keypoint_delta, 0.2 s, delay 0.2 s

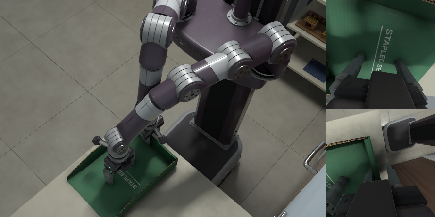R 24 1304 725, 9 99 9, 70 -13 70, 37. L -84 1317 593, 0 100 0, -67 0 -74, 94. Base. Camera 2192, 4 84 55, 100 -5 0

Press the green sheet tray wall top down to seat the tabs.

R503500502505499505499500499 L501510500498500497505500503 B500500500
